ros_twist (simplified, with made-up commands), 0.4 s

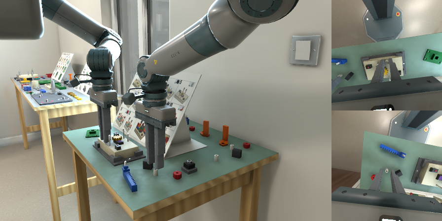R 351 -235 43, 0 0 -100, -4 100 0, 29. L 297 -2 56, 0 0 -100, 0 100 0, 18. Base. Camera -1 -801 367, 55 80 -25, 83 -56 0

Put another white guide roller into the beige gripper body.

right_twist: {linear: {x: -0.001, y: 0.000, z: -0.043}, angular: {x: 0.00, y: 0.00, z: 0.00}}
right_gripper: {position: 0.029}
left_twist: {linear: {x: -0.002, y: 0.000, z: 0.011}, angular: {x: 0.00, y: 0.00, z: 0.00}}
left_gripper: {position: 0.018}
cmd_vel: {linear: {x: 0.000, y: 0.000}, angular: {z: 0.000}}
